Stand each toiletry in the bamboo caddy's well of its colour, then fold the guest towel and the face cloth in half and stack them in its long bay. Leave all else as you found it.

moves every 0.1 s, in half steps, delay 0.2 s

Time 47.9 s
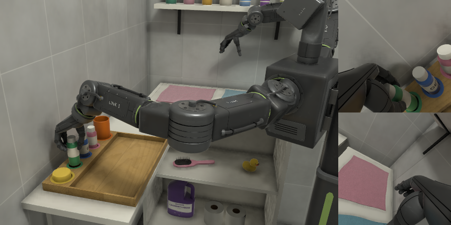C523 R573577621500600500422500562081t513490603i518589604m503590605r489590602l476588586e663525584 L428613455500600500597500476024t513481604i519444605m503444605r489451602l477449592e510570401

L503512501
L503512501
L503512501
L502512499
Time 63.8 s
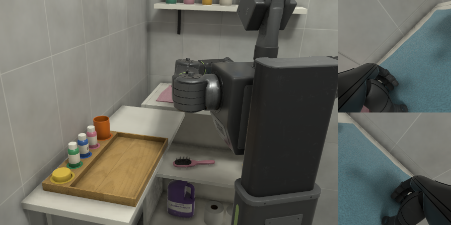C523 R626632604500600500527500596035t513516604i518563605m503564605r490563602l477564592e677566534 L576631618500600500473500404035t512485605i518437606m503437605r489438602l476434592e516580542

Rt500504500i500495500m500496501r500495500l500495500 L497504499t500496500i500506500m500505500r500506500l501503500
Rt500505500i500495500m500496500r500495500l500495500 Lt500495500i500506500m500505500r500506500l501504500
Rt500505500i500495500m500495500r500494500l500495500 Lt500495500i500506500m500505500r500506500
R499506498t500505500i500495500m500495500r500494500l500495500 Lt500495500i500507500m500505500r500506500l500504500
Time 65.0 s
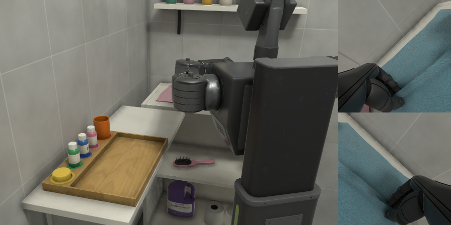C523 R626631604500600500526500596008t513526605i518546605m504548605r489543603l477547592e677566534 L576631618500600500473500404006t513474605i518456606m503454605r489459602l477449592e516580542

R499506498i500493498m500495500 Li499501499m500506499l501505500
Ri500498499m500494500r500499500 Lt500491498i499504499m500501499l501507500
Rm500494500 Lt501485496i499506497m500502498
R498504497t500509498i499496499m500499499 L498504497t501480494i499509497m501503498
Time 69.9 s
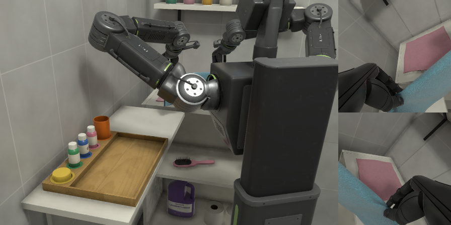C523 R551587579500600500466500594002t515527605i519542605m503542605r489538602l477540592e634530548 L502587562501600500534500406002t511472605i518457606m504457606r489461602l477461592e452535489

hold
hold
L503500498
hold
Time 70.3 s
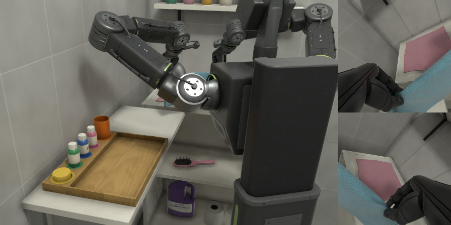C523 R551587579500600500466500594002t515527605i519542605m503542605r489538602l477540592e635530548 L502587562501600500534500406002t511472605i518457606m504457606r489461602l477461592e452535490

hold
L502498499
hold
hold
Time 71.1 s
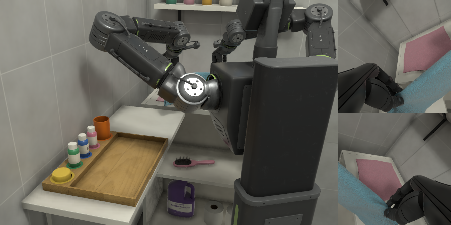C523 R551587579500600500466500594002t515527605i519542605m503542605r489538602l477540592e635530548 L502587562500600500534500406002t511472605i518457606m504457606r489461602l477461592e452535490

B492500526
B490499536
B487499545
B485499554
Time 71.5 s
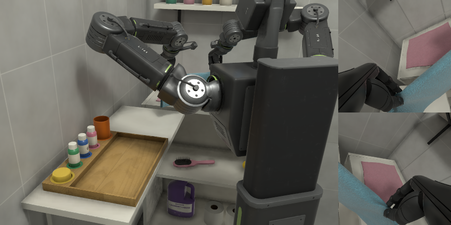C523 R546587576500600500461500592002t515527605i519542605m503542605r489538602l477540592e631530548 L498587556500600500539500408002t511472605i518457606m504457606r489461602l477461592e452535483

B483499561
B481498568
B479497574
B477497579
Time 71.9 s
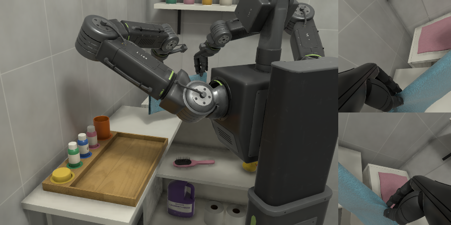C523 R529587565500600500447500585002t515527605i519542605m503541605r489538602l477540592e619530551 L485587537500600500553500415002t511472605i518458606m504457606r489461602l477461592e451535460

B477497582
B476498584
B476497584
B476497584
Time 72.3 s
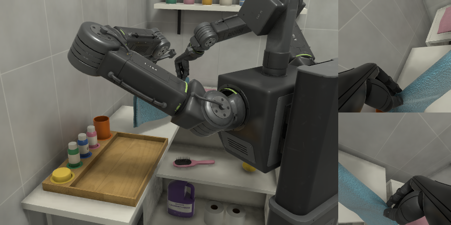C523 R510587544500600500429500570002t516527605i519542606m503541605r489538602l477540592e601530551 L473587507500600501571500430001t510472605i518458606m504457606r489461602l477461592e457535425

B477497582
B478498578
B479498574
B481498569
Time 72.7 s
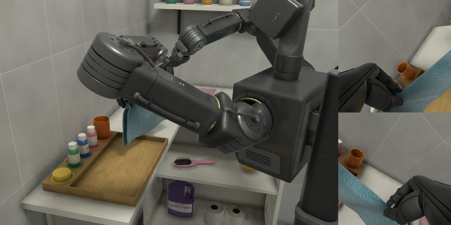C523 R495587518500600500414500551001t516528605i519543606m503540605r489538602l477540592e581530547 L468587473500600501586500449001t510471605i518458606m504457606r489461602l477461592e472535390

B483498562
B485499554
B487499545
B489499536
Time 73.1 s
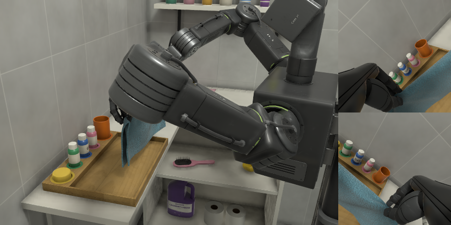C523 R487587495500600500406500534001t516528605i519543606m503540604r489538602l477540592e566530540 L469587446500600501594500466001t510471605i518458605m504457606r489461602l477461592e491535364

B492499527
B495500517
hold
hold
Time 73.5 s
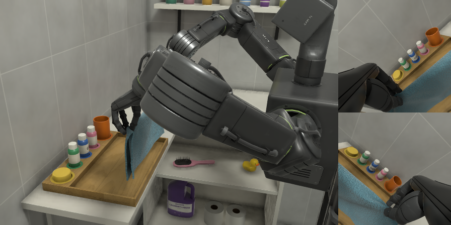C523 R485587483500600500403500524000t516528605i519543606m503539604r489538602l477540592e558530535 L473587433500600501597500475001t510471605i518458605m504457606r489461602l477461592e503535352

hold
hold
hold
hold
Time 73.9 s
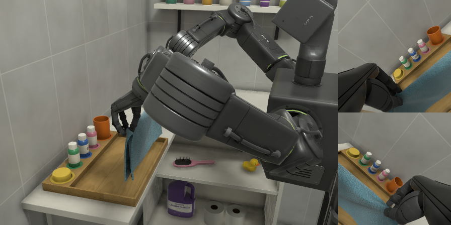C523 R485587483500600500403500524000t516528605i519543606m503539604r489538602l477540592e558530534 L472587432500600501597500476001t510471605i518458605m504457606r489461602l477461592e505535350

hold
hold
hold
hold
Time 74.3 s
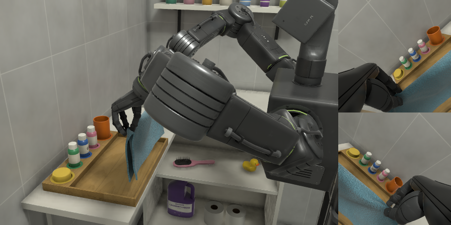C523 R485587482500600500403500524000t516528605i519543606m503539604r489538602l477540592e558530534 L473587432500600501597500476001t510471605i518458605m504457606r489461602l477461592e505535350

R503500501 L503500501
R504512502 L504512502
R501526506 L501526506
R497548511 L497546511
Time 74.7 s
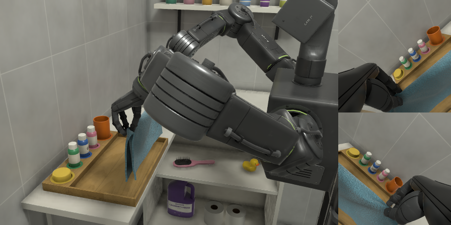C523 R485587482500600500403500524000t516528605i519543606m503539604r489538602l477540592e558530534 L473587432500600501597500476001t510471605i518458605m504457606r489461602l477461592e505535350

R490562515 L489560513
R478568518 L478568513
R465566516e468532498 L466566513
R457564514 L457562514
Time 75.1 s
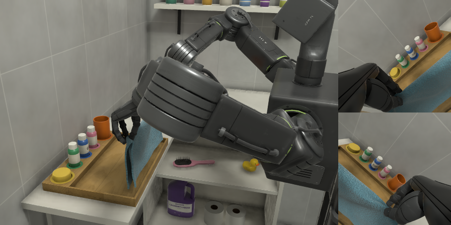C523 R484595484500600500403500524000t516528605i519543606m503539604r489538602l477540592e556533535 L471595434500600500597500476001t510471605i518458605m504457606r489461602l477461592e502537353

R453560515 L452560513e474520530
R450560514 L449560512e473528528
R450558514 L450558514e470544523
R450560514 L450558514e470550523
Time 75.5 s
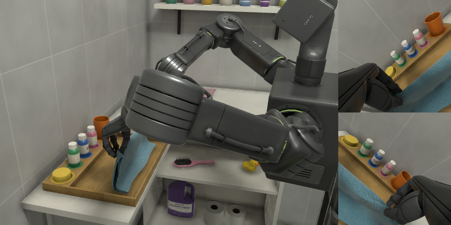C523 R476607487501600500403501524000t516528605i519543606m503539604r489538602l477540592e550539535 L464607436500600500597500476001t510471605i518458605m504457606r489461602l477461592e497541357

R450560514 L449558512
R450560514 L447558513
R453556515 L450556514
R459548513 L458548511
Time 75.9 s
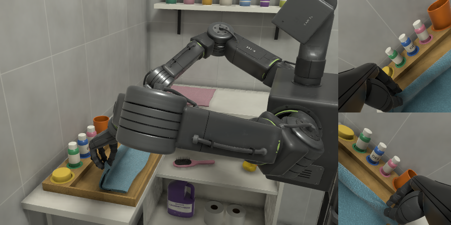C523 R467617489501600500403501524000t516528605i519543606m503539604r489538602l477540592e544546532 L455617438501600500597499476001t510471605i518458605m504457606r489461602l477461592e492548361

R468536510 L467538508
R481520504
R494508501 L494508501e494514506
Le497510502
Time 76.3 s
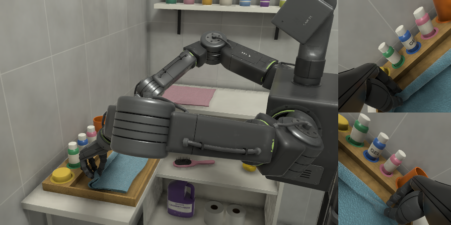C523 R460625491501600500403501524000t516528605i519543606m503539604r489538602l477540592e539553530 L447625440501600500597499476001t510471605i518458605m504457606r489461602l477461592e489553365

hold
hold
hold
hold
R502500503
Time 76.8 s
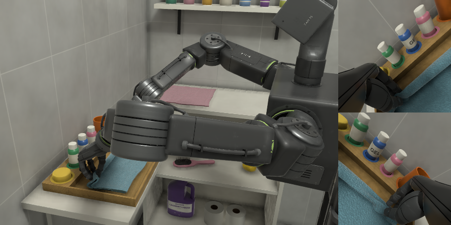C523 R459626491500600500403500524000t516528605i519543606m503539604r489538602l477540592e538554530 L447626440500600501597500476001t510471605i518458605m504457606r489461602l477461592e488555365

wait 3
R503498501
R503496501t498510497i498495498m500504501r499505501l499504501 L503496501t504489496i499503498m500500498r500496501l499496500
R503494501t497500499i499506500m500512501r499512501l499511501 L503494501t503500499i500492500m499491499r500491501l498488501
Rt497493500i499513500m500513501r500518500l499520501 Lt503507500i500486501m499487500r499483500l500484500
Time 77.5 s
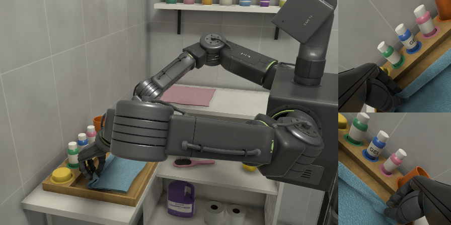C523 R459626491500600500403500524000t516528605i519543606m503539604r489538602l477540592e538555530 L447626440500600501597500476001t510471605i518458605m504457606r489461602l477461592e488555365

R503494501t498490500i499512499m501515500r500512500l500516500 L502494499t502509500i500486500m500487500r500487500l500486500
R503494501i499511499r501508499l501508499e500492496 L502492499t501508500i500490499m500492500r501493499l501493499
R503482501t499496500i500504499m500505500r501505500l502503499 L503482501t500504500i500496499m500497500r501495500l501494499
R504468500t500499500i500501500 L503468501t500501500
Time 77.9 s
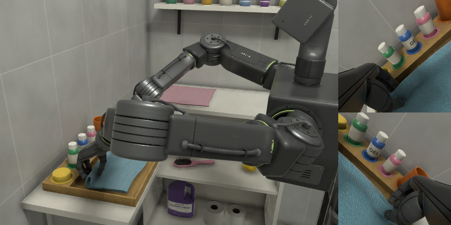C523 R459626491500600500403500524017t513524604i518554606m503553605r489554602l475557593e539554530 L447625440500600501597500476018t513476604i518446606m503445605r489447602l476446592e488555365

R504440500r500502500 L503440501r500497500l500497500
R508416498500502500500 L504416502498502501500
R515408491500506500500 L505406509498506501500
R527418483500512500500e516452492 L507416512500510500500e513464502
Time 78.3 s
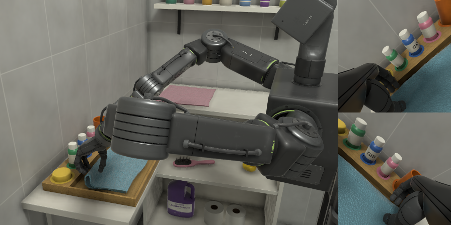C523 R459621491500600500403500524026t513520604i518558605m503558605r490558602l477560592e540551530 L447621440500600501597500476025t513480604i518442605m503442605r489442602l477440591e489553364

R536438478500522500500e511454484 L506440513500522500500
R541456475500532500500e504458476 L504462511500532500500
R547472469500540500500e499466471 L505476509500540500500
R551480465500542500500e495466465 L504482507500542500500
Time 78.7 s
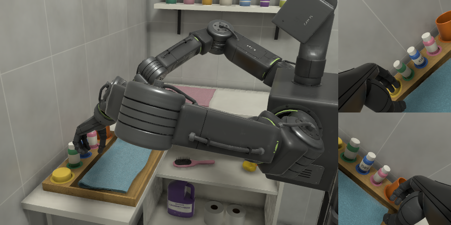C523 R463607489500600500405500530026t513520604i518558605m503558605r489559602l477560592e543543529 L447606442500600500595500470025t513480604i518442605m503442605r489442602l477440592e492547363

R556484461499544498500e496458455 L504484507500544500500
R559486462501544497500e499450444 L505484509500544500500
R561488461502544499500e503444435 L506486510500544500500
R562490463502544499500e504444430 L506486510500544500500
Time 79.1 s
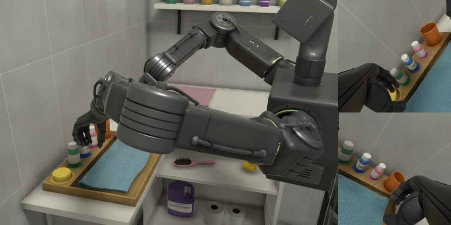C523 R471602484499600500414500552026t513520604i518558605m503558605r489559602l477560592e543536524 L448603443500600500585500448025t513480604i518442605m503442605r489442602l477440592e493547360

R561490461500544500500e507446426 L507486512502544499500
R560490464499544498500e509450427 L506486510501542502500
R551490469499538498500e509460434 L506488510501536502500
R541492475502528499500e508470448 L504490507501528502500
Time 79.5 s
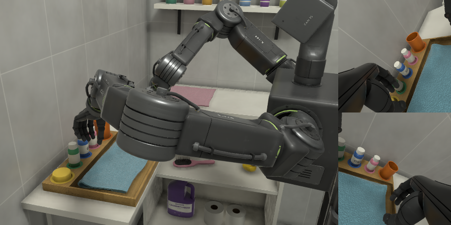C523 R481601477499600500431500572026t513520604i518558605m503558605r489559602l477560592e545526513 L448601445500600499569499427025t513480604i518442605m503442605r489442602l477440592e493549359

R526494484502518499500e504484467 L504494507
R513498494e500494484
L502498503500502500500
hold
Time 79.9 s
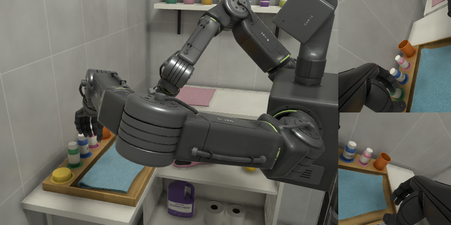C523 R489599473500600501445499584026t513520604i518558605m503558605r489559602l477560592e547520503 L449599446500600500554500416025t513480604i518442605m503442605r489442602l477440592e492551358

L503498501
hold
hold
hold
B501499498
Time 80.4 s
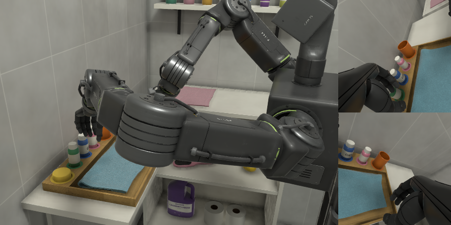C523 R489599473500600501447500585026t513520604i518558605m503558605r489559602l477560592e547520502 L449599446500600500554500416025t513480604i518442605m503442605r489442602l477440592e492551359

B504497490
B509494479
B514491468
B518488457
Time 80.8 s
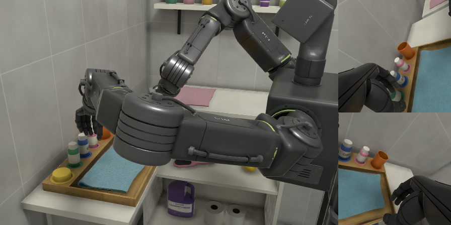C523 R489599475500600501448499585026t513520604i518558605m503558605r489559602l477560592e547520504 L448599450500600501552501415025t513480604i518442605m503442605r489442602l477440592e491551360

B522485447
B526483439
B528480432
B530478426
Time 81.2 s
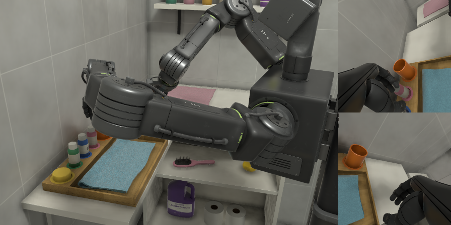C523 R490599497500600501460500592026t513520604i518558605m503558605r489559602l477560592e551520516 L447599477500600500540500409025t513480604i518442605m503442605r489442602l477440592e479551381

B532476421
B534476418
B534476417
B534476418
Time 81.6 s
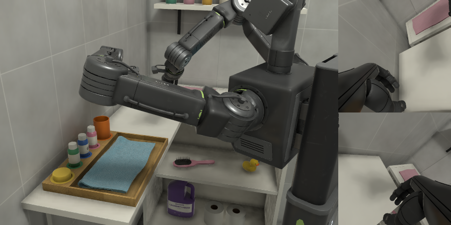C523 R499599532500600501481500598026t513520604i518558605m503558605r489559602l477560592e563520536 L453599522500600500520500402025t513480604i518442605m503442605r489442602l477440592e463551419

L503498498500500500500 B533476420
B531477424
B529479430
B526481436
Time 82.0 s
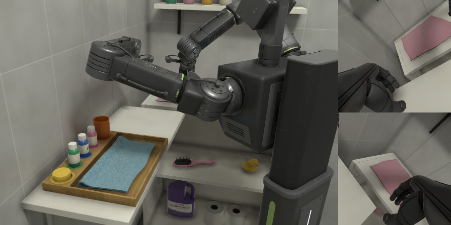C523 R517599566500600500504500600026t513520604i518558605m503558605r489559602l477560592e580520556 L469599568500600500496500400025t513480604i518442605m503442605r489442602l477440592e455551465

B523484444
B519487454
B515490464
B511493475
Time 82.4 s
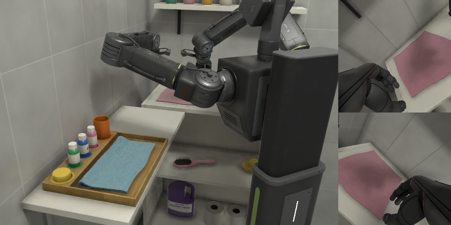C523 R536599589500600500522500598026t513520604i518558605m503558605r489559602l477560592e597520568 L489599599500600500478500402025t513480604i518442605m503442605r489442602l477440592e457551502

B506496486
hold
hold
hold
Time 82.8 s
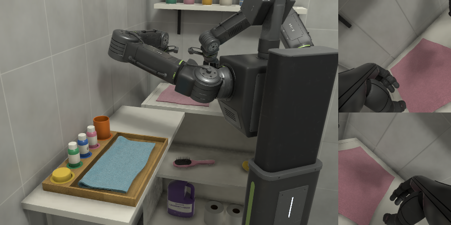C523 R544599597500600500528500596026t513520604i518558605m503558605r489559602l477560592e604520573 L498599610500600500472500404025t513480604i518442605m503442605r489442602l477440592e460551518

hold
hold
L504498500
hold
